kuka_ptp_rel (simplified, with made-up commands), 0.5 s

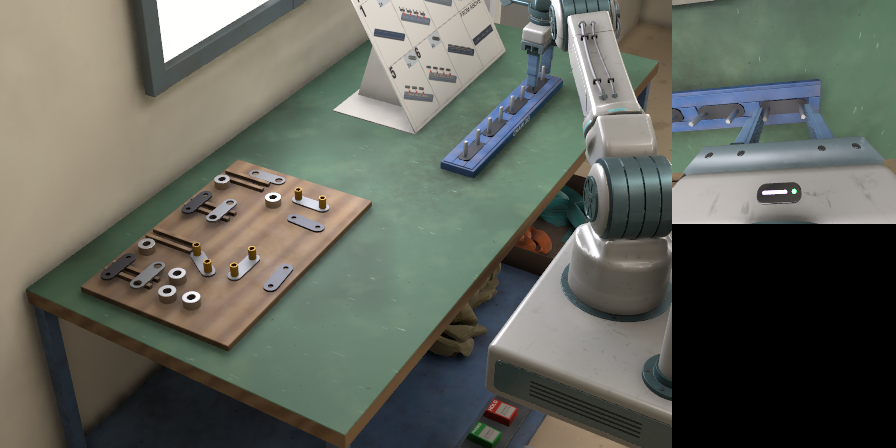R joints 55 68 -8 38 8 74 -60, 443 -607 48, 1 -1 -100, 0 -100 1, 58. Torso joints 493. Base. Camera -254 1257 1058, 44 -69 -58, -85 -53 -2

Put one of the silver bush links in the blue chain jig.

PTP_REL {A1 -0.07, A2 0.27, A3 -0.15, A4 -0.96, A5 -0.21, A6 0.83, A7 0.12}
GRIP(69.7)
